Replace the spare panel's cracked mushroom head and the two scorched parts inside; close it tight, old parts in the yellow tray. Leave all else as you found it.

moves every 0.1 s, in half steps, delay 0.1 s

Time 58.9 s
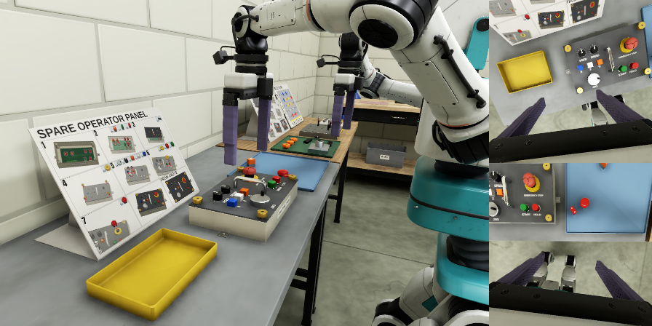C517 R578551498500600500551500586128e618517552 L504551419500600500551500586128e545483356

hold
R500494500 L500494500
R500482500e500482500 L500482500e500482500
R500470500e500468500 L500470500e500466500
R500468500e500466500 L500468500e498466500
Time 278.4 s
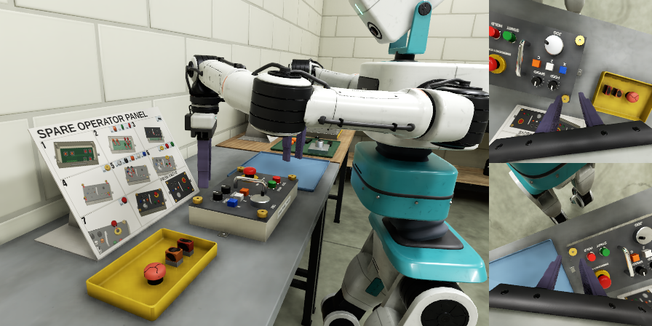C517 R541571494499600500422499438053e560509566 L480573433499600500500500400047e514516369

R496438556 L570464434e528488421
R497450548502500500505 L570464434500500498507e532490425
R497462534502500500500 L570466434
R497478520 L568466434498500496506
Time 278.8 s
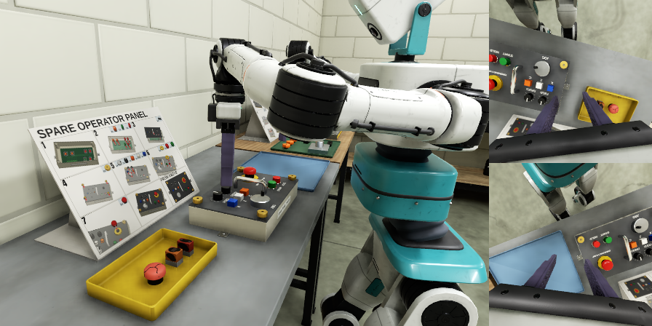C517 R541559505500600499422499438070e571507572 L495564419498600501500501400061e520513352

R500492508 L566466436
L556472448498500498503
R500500500 L541480461e531486461
L525488477e521486477
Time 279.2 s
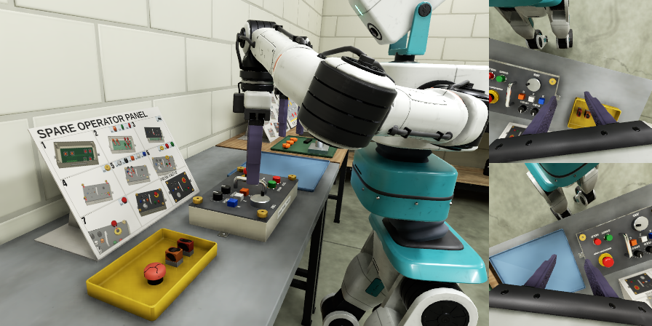C517 R541557506500600500422500438070e573506573 L508558406499600500500500400070e529511338

L510496490e508492492
hold
L500500500500500498500
hold
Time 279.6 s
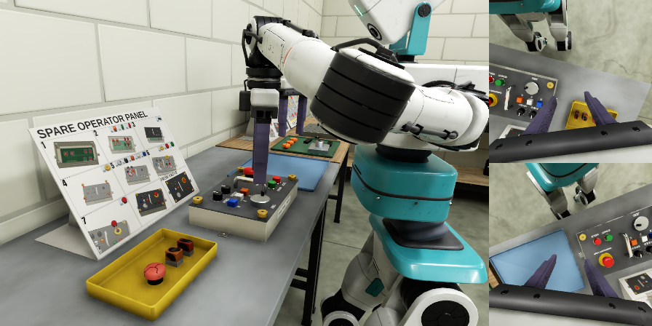C517 R540557507500600500422500438070e573506572 L510557404499600500500500400070e531509335

hold
hold
hold
hold
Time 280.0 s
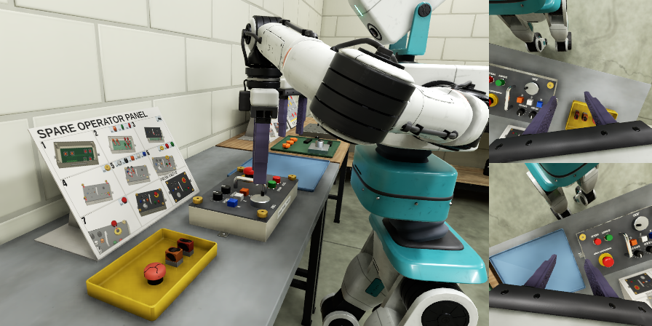C517 R540557507500600500422500438070e573506572 L510557404500600500500500400070e531509335

hold
hold
hold
hold
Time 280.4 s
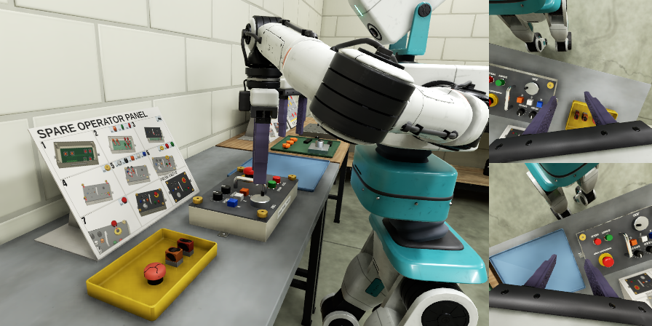C517 R540557506500600500422500438070e573506572 L510557404500600500500500400070e531509335

done
